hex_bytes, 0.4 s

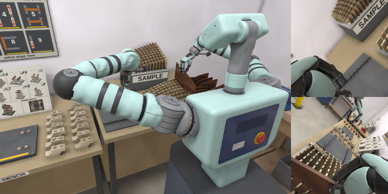R 256 440 1034, -2 100 -3, -94 -3 -33, 2, tips 13 32 105, 19 45 106, 4 47 105. L -83 437 814, 0 100 1, 40 1 -92, 12, tips 13 -27 105, 18 -51 105, 3 -52 105. Base. Camera 658, 2 52 85, 100 -4 0

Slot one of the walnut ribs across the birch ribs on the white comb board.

7FA800879800800800FFF800800800800800800800800800800800800800800800D97800800800800800800800800800800800800
